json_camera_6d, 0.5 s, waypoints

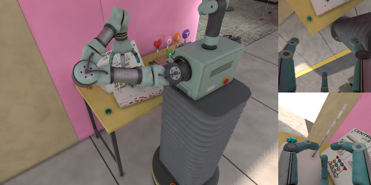R -104 -78 1375, -99 12 -12, -17 -66 73, 34, tips 0 -25 133, 22 13 132, -21 12 132. L -74 -133 938, 4 75 66, 84 -38 38, 142, tips 0 82 147, 71 -41 147, -71 -41 147. Base. Camera 988, -4 -75 -66
{"right": {"position": [-0.104, -0.078, 1.375], "rotation": [-0.006, -0.741, -0.672, -0.169, -0.662, 0.731], "gripper": 0.034, "thumb": [0.000, -0.025, 0.133], "index": [0.022, 0.013, 0.132], "middle": [-0.021, 0.012, 0.132]}, "left": {"position": [-0.074, -0.133, 0.938], "rotation": [-0.538, -0.541, 0.646, 0.842, -0.384, 0.379], "gripper": 0.142, "thumb": [0.000, 0.082, 0.147], "index": [0.071, -0.041, 0.147], "middle": [-0.071, -0.041, 0.147]}, "base": [0.000, 0.000, 0.000]}

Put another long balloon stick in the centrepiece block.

{"right": {"position": [-0.105, -0.093, 1.362], "rotation": [-0.005, -0.741, -0.671, -0.169, -0.661, 0.731], "gripper": 0.035, "thumb": [0.000, -0.026, 0.133], "index": [0.022, 0.013, 0.132], "middle": [-0.022, 0.012, 0.133]}, "left": {"position": [-0.073, -0.133, 0.938], "rotation": [-0.537, -0.541, 0.647, 0.842, -0.384, 0.379], "gripper": 0.142, "thumb": [0.000, 0.082, 0.147], "index": [0.071, -0.041, 0.147], "middle": [-0.071, -0.041, 0.147]}, "base": [0.000, 0.000, 0.000]}
